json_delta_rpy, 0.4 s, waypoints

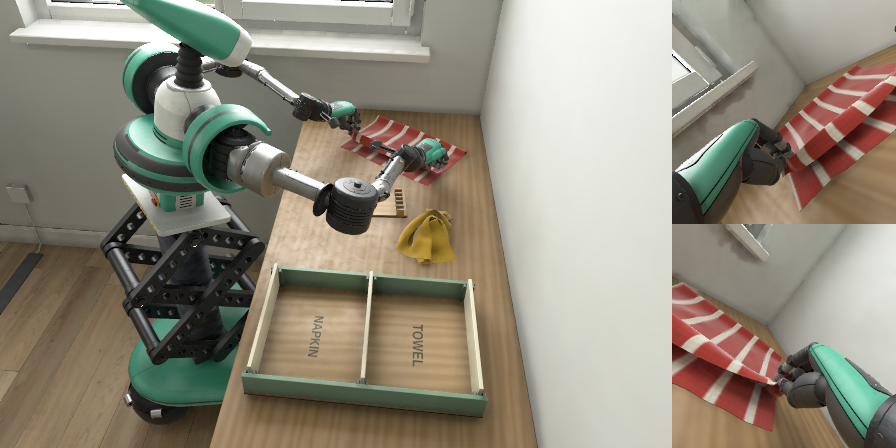R 654 -252 49, 46 13 -88, 84 24 48, 0, tips 16 53 119, 24 58 126, 3 53 124, -12 50 122, -27 53 110. L 575 21 50, 39 3 -92, -92 -8 -39, 0, tips 12 -53 119, 24 -54 125, 3 -60 126, -13 -52 122, -28 -53 109. Base. Camera -324 -1186 975, 43 62 -66, 82 -57 0

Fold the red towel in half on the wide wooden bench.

{"right": {"position": {"x": -1.0, "y": -0.5, "z": -1.2}, "rotation": {"roll": 0.0, "pitch": 0.0, "yaw": -0.1}, "thumb": {"thumb_x": 3.9, "thumb_y": 24.5, "thumb_z": -16.0}, "index": {"index_x": -4.5, "index_y": -23.4, "index_z": -11.2}, "middle": {"middle_x": 1.1, "middle_y": -7.7, "middle_z": -4.0}, "ring": {"ring_x": 0.0, "ring_y": 0.4, "ring_z": 0.0}, "little": {"little_x": -0.8, "little_y": 0.6, "little_z": 0.0}}, "left": {"position": {"x": -3.9, "y": -0.7, "z": -1.9}, "rotation": {"roll": -1.1, "pitch": 12.3, "yaw": -0.1}, "thumb": {"thumb_x": 7.2, "thumb_y": -23.3, "thumb_z": -15.5}, "index": {"index_x": -4.5, "index_y": 18.2, "index_z": -9.6}, "middle": {"middle_x": 1.3, "middle_y": 13.2, "middle_z": -6.1}, "ring": {"ring_x": 0.0, "ring_y": 0.1, "ring_z": 0.0}}, "base": {"forward": 0.0, "left": 0.1, "turn_left": 0.0}}
